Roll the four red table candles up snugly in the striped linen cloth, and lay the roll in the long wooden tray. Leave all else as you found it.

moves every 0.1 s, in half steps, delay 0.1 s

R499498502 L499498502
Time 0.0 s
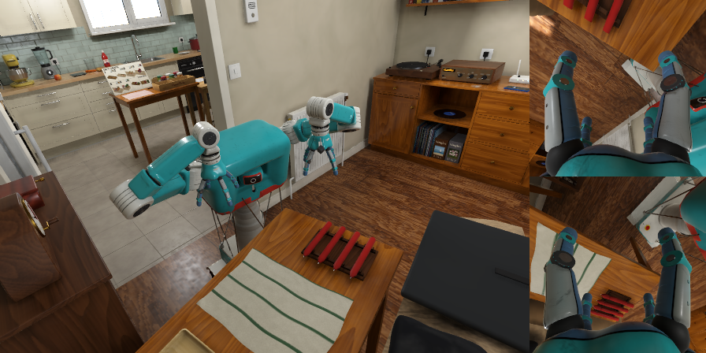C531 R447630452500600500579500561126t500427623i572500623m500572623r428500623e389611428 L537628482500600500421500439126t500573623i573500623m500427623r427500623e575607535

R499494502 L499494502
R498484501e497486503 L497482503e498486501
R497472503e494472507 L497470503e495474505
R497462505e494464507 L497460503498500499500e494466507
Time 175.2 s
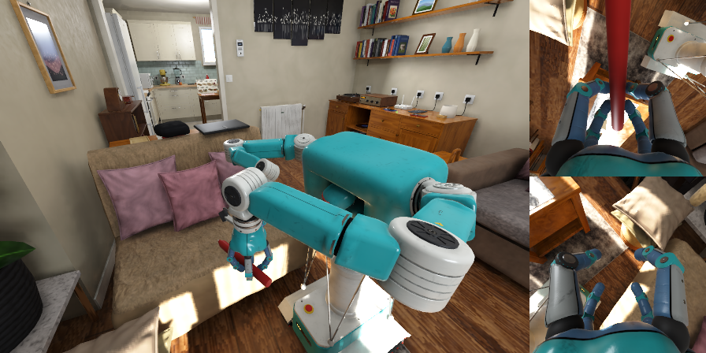C527 R481625397466576444448535578063t500462623i538500623m500538623r462500623e465586485 L487607342499600500500500600026t500519622i519500622m500480622r481500622e551564300

R515520483492486510500 L486532499500536500500i478505488r521505489
R515520483492486510500 L486532497500536500500i478505488r521505489
R515520481492486512500 L488534497500534500500i478505488r521505489
R515520481492484512500t500499500 L488534497500534502500i478505488r521505489
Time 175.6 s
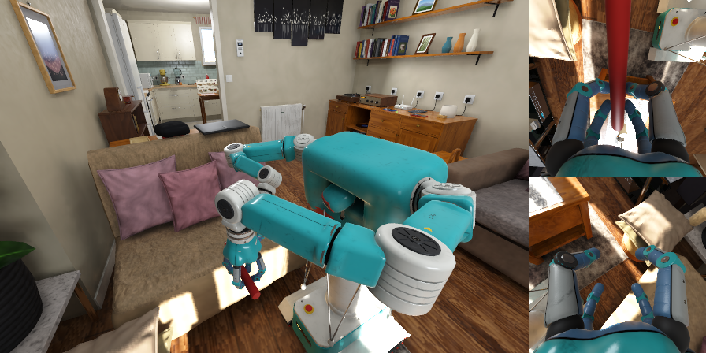C527 R484629392467568435436534569066t500460623i540500623m500540623r460500623e465592485 L483615341500600500530500595026t500519622i519500622m500480622r481500622e548568302

R513518481490484512500t500497500i502500500m500502500r498500500 L488532499500534502500t500485493i478505488r521505489
R513518483490486512500 L488532499500534500500i478505488r521505489
R515520483492486512500 L488534497500536500500i478505488r521505489
R517520481492486512500 L486532495500536500500i478505488r521505489
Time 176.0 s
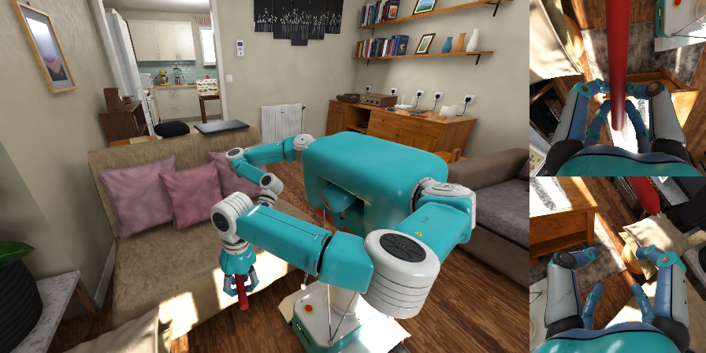C527 R486632388469561427426533558069t500458623i541500623m500541623r459500623e466598485 L480622341500600500554500584026t500519622i519500622m500481622r481500622e546572303

R519518479492486512500e515540535 L486532495500534500500i478505488r521505489
R519518479492484512500i501500500m500501500r499500500e538590546 L486532497500534500500i478505488m500519490r520505489
R517518481492484512500t500498500i503500500m500503500r497500500e568638555 L488532497500536500500i478505488r520505489
R513518483491486512500t500499500i501500500m500501500r499500500e590646552 L488532497500536500500i479505488r520505489
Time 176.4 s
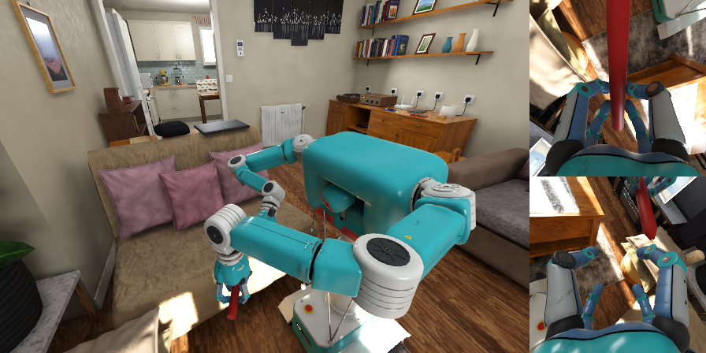C527 R490636384473553420417529547070t500458623i542500623m500542623r458500623e470611486 L476629340500600500575500567026t500519622i519500622m500480622r481500622e544576306

R513518483491486512500t500497500i504500500m500504500r496500500e590618544 L486534499502534500500i479505488r520505489
R513518483489486514500t500497500e576582537 L486532497502534502500i479505488r520505489
R513520481489488514500e559554535 L486532497500536502500i479505488r520505489
R515518481491486512500e545534530 L484530497500536500500i479505488r520505489
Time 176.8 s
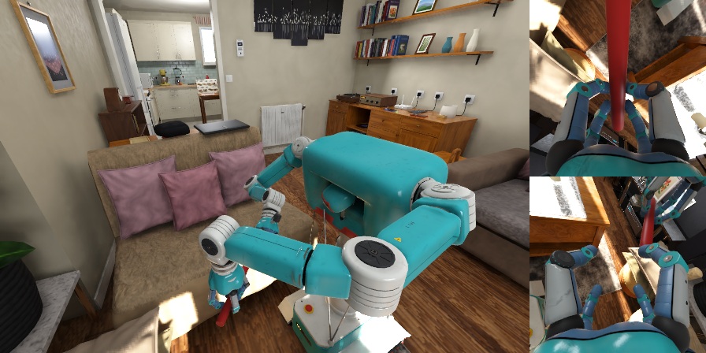C527 R493640380478546414410525536076t500455623i545500623m500545623r455500623e488638489 L473636340500600500590500544026t500519622i519500622m500481622r481500622e541581309

R515518481491486512500e533522529 L486532497500534500500i478505488r520505489
R515518479489486512500e523512529 L488534497500534500500i478505488r520505489
R513514485494488508500e513504529 L492524498500526500500i478505488r520505489
R506508494e505496528 L498508500500512502500i478505488r520505489
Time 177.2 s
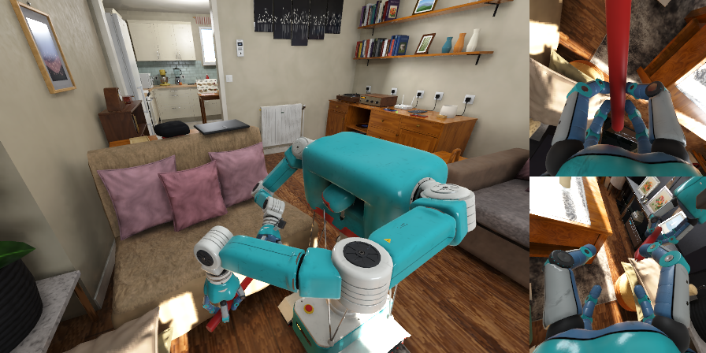C527 R495643376484538409405518525079t500454623i546500623m500546623r454500623e495645490 L469643340501600500598499519025t500519622i519500622m500481622r481500622e539584313

Re499494526 Li479505488r520505489
L504500498i479505488r520505489
Li479505488r520505489
R502500498 Li479505488r520505489
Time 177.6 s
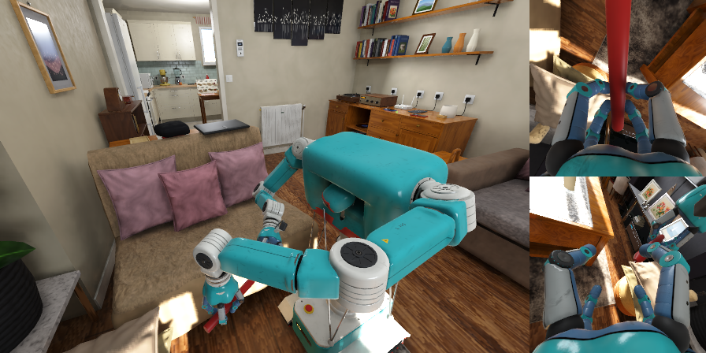C527 R496644375486537408404517522079t500454623i546500623m500546623r454500623e496645490 L468644340500600500599500513025t500519622i519500622m500481622r481500622e539585313

Li478505488r520505489
R502502496 L506504498i478505488r520505489
Li478505488r520505489
Li479505488r520505489
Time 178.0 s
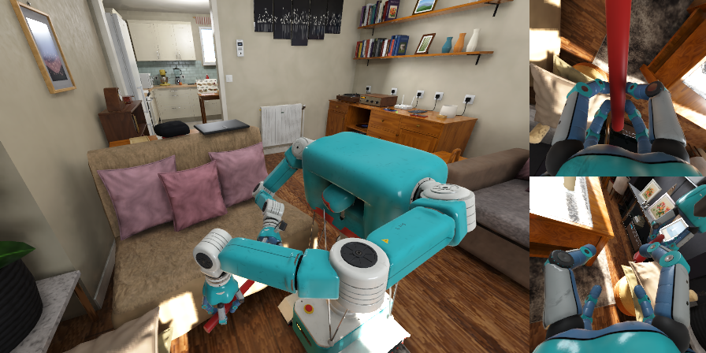C527 R496644375486537408404518522079t500454623i546500623m500546623r454500623e496645490 L468644340500600500599500514025t500519622i519500622m500481622r481500622e539585313

R502502498 Li479505488r520505489
Li479505488r520505489
R500502496t500501500i499500500m500499500r501500500 Li479505488r520505489
R491502484t500507499i490500499m500490499r510500499e505500512 Li479505488r520505489
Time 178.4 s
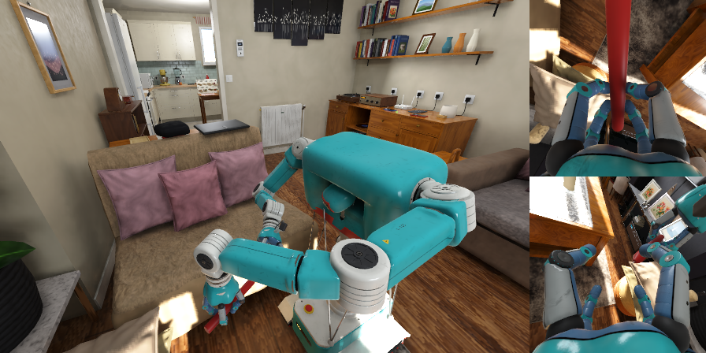C527 R496644375486537408404517522079t500454623i546500623m500546623r454500623e496645490 L469644340500600500599500514025t500519622i519500622m500481622r481500622e539585313

R481502469t500503500i497500500m500497500r503500500e506504498 Li479505488r520505489
R475502465t500507500i490500499m500490499r510500499e496498494 Lt500485492i479505488r520505489
R473500465t500516497i479500495m500479495r521500495e484490493 Li479505488r520505489
R473500465t500503500i496500500m500496500r504500500e480486495 Li478505488r521505489
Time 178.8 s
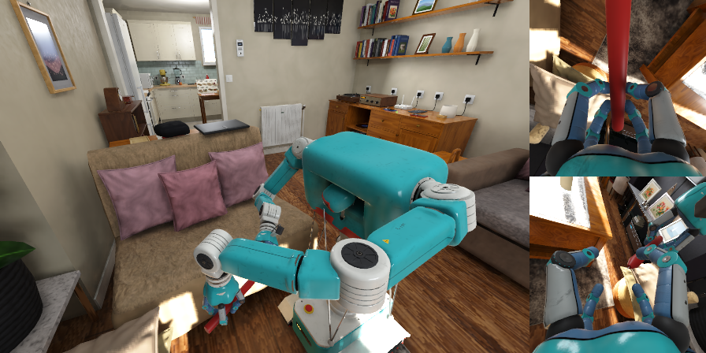C527 R492644370486537408404518522068t500459623i540500623m500540623r460500623e496646485 L469644340500600500599500514025t500519622i519500622m500481622r481500622e539585313

R475500467t500509499i488500498m500488498r512500498e480484497 Li478505488r521505489
R475500467t500496502i508500503m500508503r492500503e482484497 Li478505488r521505489
R477502469t500497501i507500502m500507502r493500502e484486497 Li478505488r521505489
R487502479e490490508 Li478505488r521505489
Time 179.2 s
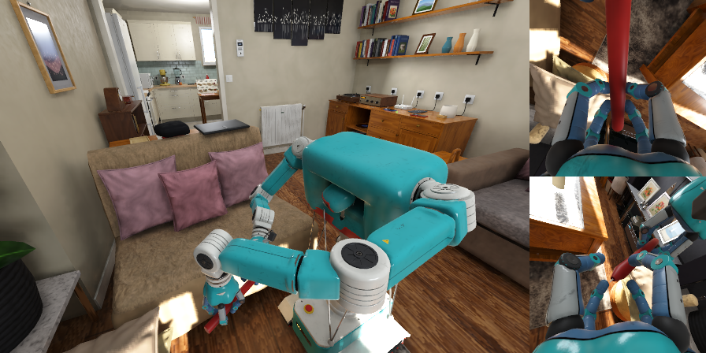C527 R487644363486537408404518522046t500468622i528500621m500528621r472500621e492643478 L469644340500600500599500514025t500519622i519500622m500481622r481500622e539585313

Re495494518 Li478505488r521505489
Li478505488r521505489
Li478505488r521505489
Li478505488r521505489
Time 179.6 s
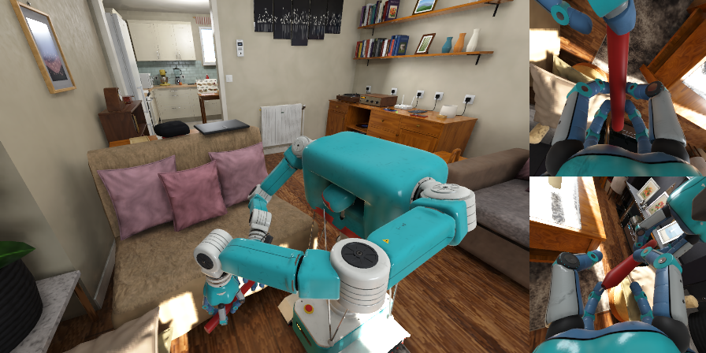C527 R484644360486537408404518522058t500464623i536500623m500536623r464500623e491642476 L469644340500600500599500514025t500519622i519500622m500481622r481500622e539585313

Li478505488r521505489
Li478505488r521505489
R502504500 Li478505488r521505489
Li478505488r521505489
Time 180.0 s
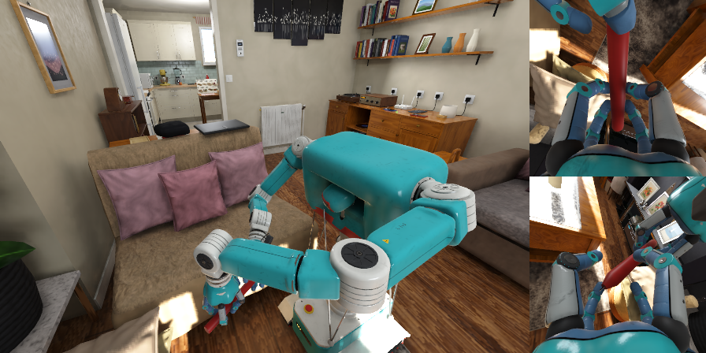C527 R484644360486537408404518522059t500464623i536500623m500536623r464500623e491642476 L469644340500600500599500514025t500519622i519500622m500481622r481500622e539585313

Li478505488r521505489
Li478505488r521505489
Li478505488r521505489
R502500498t500505500i494500500m500495500r506500500 Li478505488r521505489
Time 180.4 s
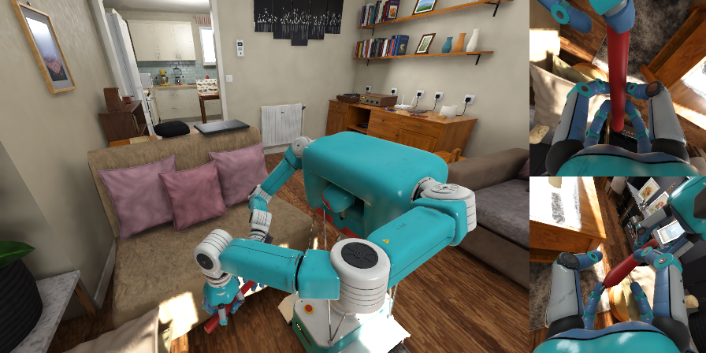C527 R484645360486537408404518522059t500464623i536500623m500536623r464500623e492642476 L469644340500600500599500514025t500519622i519500622m500481622r481500622e539585313

R500498500 Li478505488r521505489
R500496500t500505500m500494500 Li478505488r521505489
Rt500505500i494500500m500494500r506500500 Li478505488r521505489
Rt500505500i494500500m500494500r506500500 Li478505488r521505489
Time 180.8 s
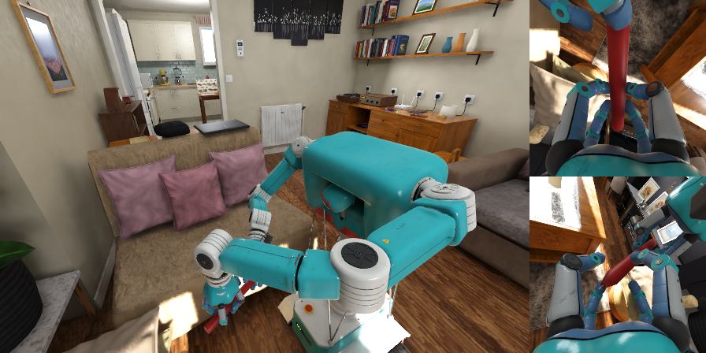C527 R484644360486537408404518522051t500468623i532500623m500533623r468500623e491642477 L469644340500600500599500514025t500519622i519500622m500481622r481500622e539585313

Rt500505500i494500500m500494500r506500500 Li478505488r521505489
Rt500505500i494500500m500494500r506500500 Li478505488r521505489
Rt500505500i494500500m500494500r506500500 Li478505488r521505489
Rt500505500i494500500m500494500r506500500 Li479505488r521505489
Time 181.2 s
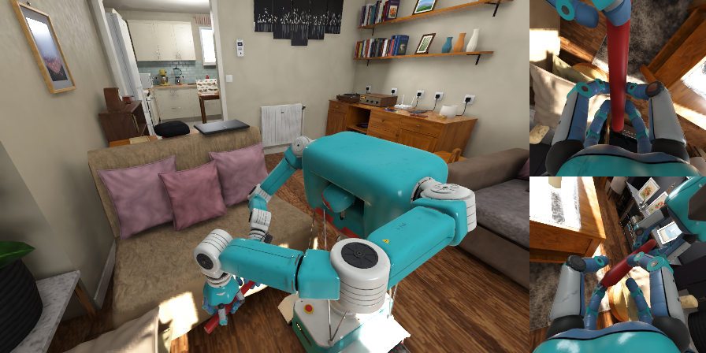C527 R484644360486537408404518522036t500475623i525500623m500525623r475500623e491642477 L469644340500600500599500514025t500519622i519500622m500481622r481500622e539585313

Rt500505500i494500500m500494500r506500500 Li479505488r521505489
Rt500505500i494500500m500494500r506500500 Li479505488r521505489
Rt500505500i494500499m500494499r506500499 Li479505488r521505489
Rt500505500i494500499m500494499r506500499 Li479505488r521505489
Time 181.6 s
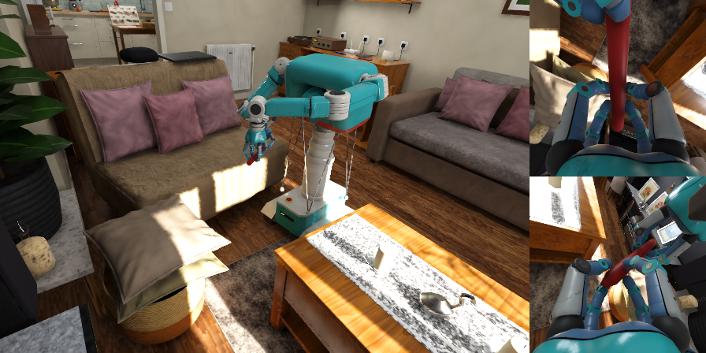C532 R512636535511537408402517495025t500480623i519500624m500519624r481500624e488635648 L503637511500600500592500540025t500519622i519500622m500481622r481500622e578578504

Rt500504498i492500497m500493497r508500497 Lt500492496i489503495m500510495r511503495
Rt500512493i481500489m500481489r520500489 Lt500499500i499500500m500501500r501500500
Rt500519488i471500481m500471481r530500480 Lt500501500i501500500m500499500r499500500
Rt500521487i469500478m500470479r531500478 Lt500502500i502500500m500498500r498500500
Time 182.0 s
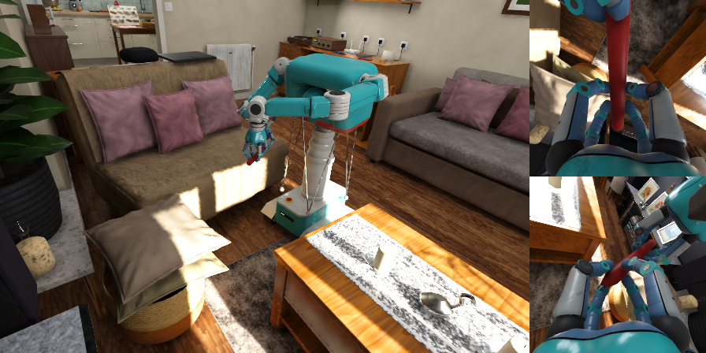C532 R512636535511537408402517495019t500484623i516500623m500516623r484500624e488635648 L503637511500600500592500540027t500520622i520500622m500480622r480500622e578578504

L503500499500500500500t500503500i503500500m500497500r497500500
R504502499500500500500t500519488 Lt500508500i508500500m500492500r492500500
Rm500470479 L502500501t500516500i516500500m500485500r485500500
Rr529500480 Lt500516499i513500500m500488500r485500499
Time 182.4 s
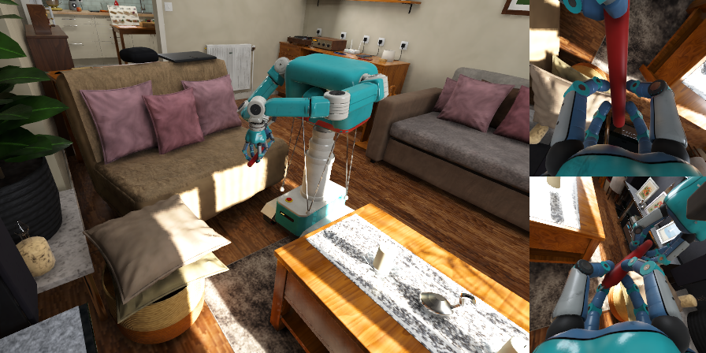C532 R512636535510537407402517496017t500485622i516500623m500516623r485500623e488635649 L503637510500600500592500540036t500525623i524500623m500476623r474500623e578578504

Lt500508500i507500500r487500499
Lt500500501i502500500r492500499
Lr501500500
Lt500498500r504500500
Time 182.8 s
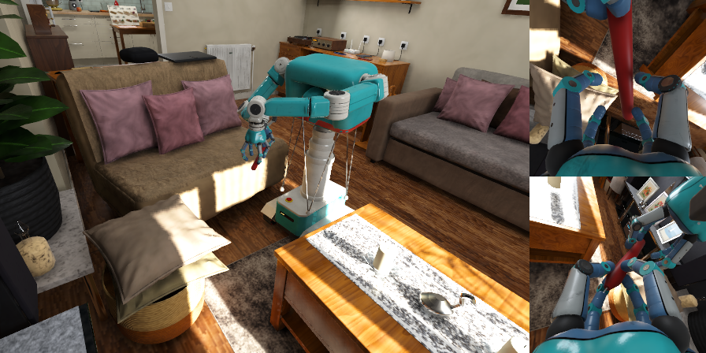C532 R512636535511537408402518496016t500485622i515500623m500515623r485500622e488635648 L503637510500600500592500540061t500539623i536500623m500464623r460500622e578578504

L504494499r505500501
L504480495
L501470490
L499468489
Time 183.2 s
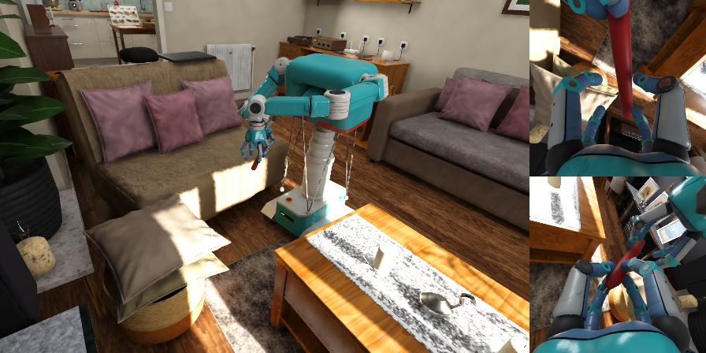C532 R512636535511537408402517495016t500485622i515500623m500515623r485500622e488635648 L503635510500600500592500540059t500536623i536500623m500464623r463500623e578576504

L501476492
hold
L503498499
hold
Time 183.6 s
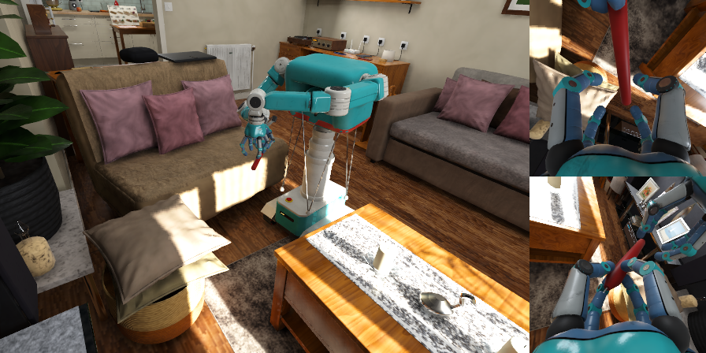C532 R512636535511537408402517495016t500485622i515500623m500515623r485500622e488635648 L502630508500600500592500540059t500536623i536500623m500464623r463500623e578574504

hold
L504502499 B504499504
B514500516
R501504496 B527500536
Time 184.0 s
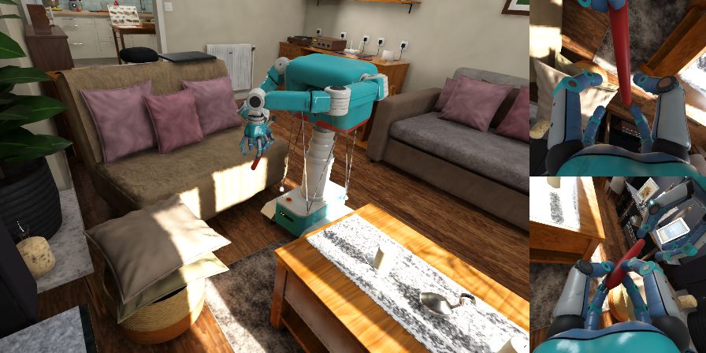C532 R511636534511537408402517495016t500485622i515500623m500515623r485500622e487635648 L501629507500600500592500540059t500536623i536500623m500464623r463500623e577574504

R502504494 L504506495 B539502557
B548504570
R504502495i470501478m501470478r528501480 L506502496 B553507572
Ri470501477r528501480 B552508565
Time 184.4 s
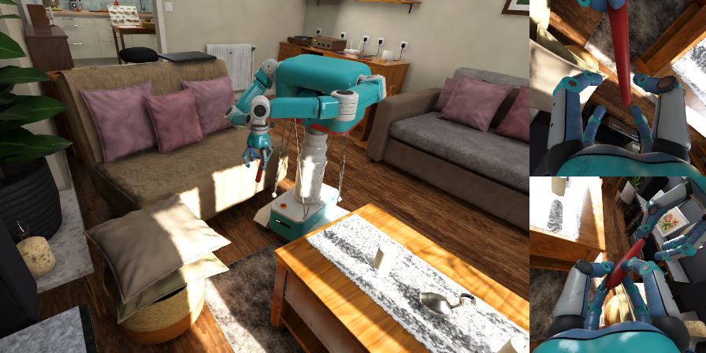C532 R513636508525537410404517480016t500485622i515500623m500515623r485500622e473635623 L508629481500600500584500554059t500536623i536500623m500464623r463500623e581574491

Rt500517490i470501478r528501481 B546510546
Ri470501478r528501481 B536512522
R500502503i470501478m501470478r528501481 L499500504 B522514501
R501498506i470501478m501470478r528501481 B512515482
